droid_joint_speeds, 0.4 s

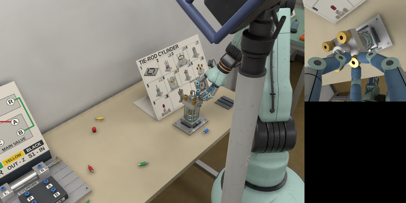R joints 36 18 125 48 43 69, 387 -135 163, 29 38 -88, -73 -50 -46, 14, tips 0 -16 146, 13 5 146, -12 9 146. Torso joints 320. Base. Camera -307 653 916, 64 -47 -61, -60 -80 0

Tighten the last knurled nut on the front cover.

[0.00, 0.00, 0.01, 0.02, -0.01, 1.94, 1.00, 0.000, 0.000, 0.000, -0.001, 0.005, -0.001, -0.001, -0.005, -0.001, 0.000, 0.000, 0.000, 0.000]
